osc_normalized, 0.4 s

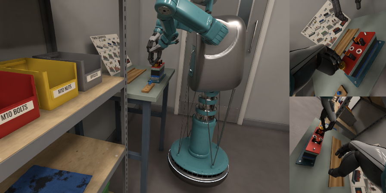R 412 -151 1016, 0 1 -100, 56 83 1, 52, tips 15 13 125, 24 80 125, 7 80 125. L 381 64 967, 2 -1 -100, -88 48 -2, 0, tips 7 -50 117, 24 -60 125, 6 -55 123. Base. Camera 296 1230 1210, 11 -92 -37, -99 -13 3

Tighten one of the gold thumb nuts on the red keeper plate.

[0.000, 0.000, 0.000, 0.000, 0.000, 0.000, -0.09, 0.000, 0.000, 0.000, 0.000, 0.000, 0.000, 0.000, 0.000, 0.000, 0.000, 0.000, 0.000, 0.000, 0.000, 0.000, 0.56, -0.044, 0.253, 0.089, 0.014, -0.167, 0.047, 0.014, -0.163, 0.048, 0.000, 0.000, 0.000]
